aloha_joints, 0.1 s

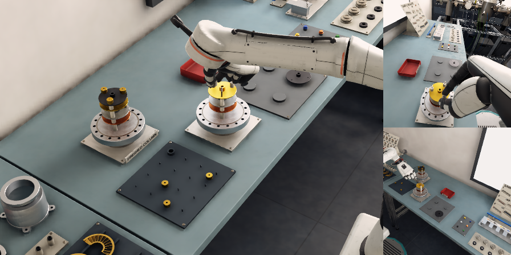R joints -12 2 90 -77 107 96, 595 -69 205, 41 -12 -91, -30 -95 -1, 0, tips 22 52 176, 23 79 178, 9 65 89, -14 61 80, -31 60 72. Torso joints 335. Base. Camera 3 968 1079, 41 -63 -66, -86 -51 -5
[-0.208, 0.034, 1.577, -1.353, 1.871, 1.669, 0.00, 0.022, 0.052, 0.176, 0.023, 0.079, 0.178, 0.009, 0.065, 0.089, -0.014, 0.061, 0.080, -0.031, 0.060, 0.072, 0.335, 0.000, 0.000, 0.000]

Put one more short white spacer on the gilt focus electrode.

[-0.177, 0.089, 1.534, -1.408, 1.979, 1.704, 0.00, 0.024, 0.061, 0.173, 0.024, 0.071, 0.175, 0.009, 0.065, 0.089, -0.014, 0.061, 0.080, -0.031, 0.060, 0.072, 0.335, 0.000, 0.000, 0.000]
